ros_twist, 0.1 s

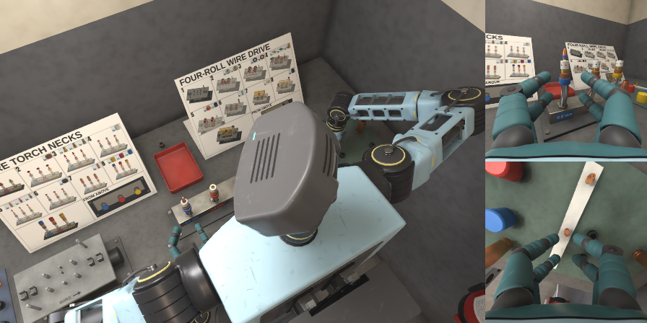R 346 -380 50, 0 0 -100, 38 -92 0, 19, tips 18 -17 131, 19 18 131, -19 17 131, -19 -17 131. L 290 150 120, 90 -38 22, -39 -92 0, 42, tips 19 29 131, 19 -30 132, -19 -29 131, -19 29 131. Base. Camera -88 165 1079, 45 -23 -86, -49 -87 -2

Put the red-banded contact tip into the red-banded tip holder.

right_twist: {linear: {x: -0.004, y: 0.009, z: -0.029}, angular: {x: 0.00, y: 0.00, z: 0.00}}
right_gripper: {position: 0.018}
right_thumb: {thumb_x: 0.000, thumb_y: 0.000, thumb_z: 0.000}
right_index: {index_x: 0.000, index_y: 0.000, index_z: 0.000}
right_middle: {middle_x: 0.000, middle_y: 0.000, middle_z: 0.000}
right_ring: {ring_x: 0.000, ring_y: 0.000, ring_z: 0.000}
left_twist: {linear: {x: 0.000, y: 0.000, z: 0.000}, angular: {x: 0.00, y: 0.00, z: 0.00}}
left_gripper: {position: 0.042}
left_thumb: {thumb_x: 0.000, thumb_y: 0.000, thumb_z: 0.000}
left_index: {index_x: 0.000, index_y: 0.000, index_z: 0.000}
left_middle: {middle_x: 0.000, middle_y: 0.000, middle_z: 0.000}
left_ring: {ring_x: 0.000, ring_y: 0.000, ring_z: 0.000}
cmd_vel: {linear: {x: 0.000, y: 0.000}, angular: {z: 0.00}}
